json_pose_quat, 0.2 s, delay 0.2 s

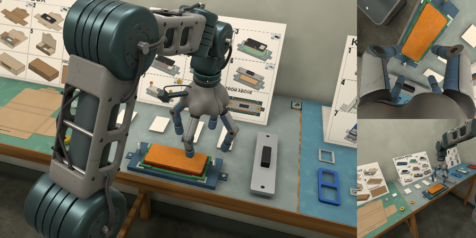R 606 34 99, 0 0 -100, 100 8 0, 102, tips 0 -60 157, 60 0 158, 0 61 158, -60 0 158. Camera 21 -275 647, 67 43 -60, 55 -83 2
{"arm": {"position": [0.606, 0.034, 0.099], "rotation": [0.003, -0.679, -0.734, -0.001], "gripper": 0.102, "thumb": [0.000, -0.060, 0.157], "index": [0.060, 0.000, 0.158], "middle": [0.000, 0.061, 0.158], "ring": [-0.060, 0.000, 0.158]}}

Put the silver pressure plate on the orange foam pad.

{"arm": {"position": [0.623, 0.008, 0.100], "rotation": [-0.001, -0.616, -0.788, 0.000], "gripper": 0.095, "thumb": [0.000, -0.058, 0.157], "index": [0.058, 0.000, 0.158], "middle": [0.000, 0.058, 0.158], "ring": [-0.058, 0.000, 0.158]}}
